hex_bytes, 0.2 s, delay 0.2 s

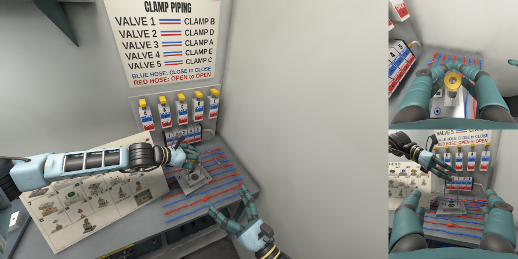R 113 460 204, -51 -7 86, 86 0 51, 112, tips 19 -66 131, 19 66 131, -19 66 131, -19 -66 131. L 6 423 365, 74 50 45, 52 0 -85, 0, tips 19 5 130, 19 -5 130, -19 -23 131, -19 21 130. Base. Camera 1472, 0 62 78, 100 0 0

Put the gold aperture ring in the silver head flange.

8008008008008008000008008008008008008008008008008008008007CE80A818800800800FFD800800800800800800800800800800800800800800800
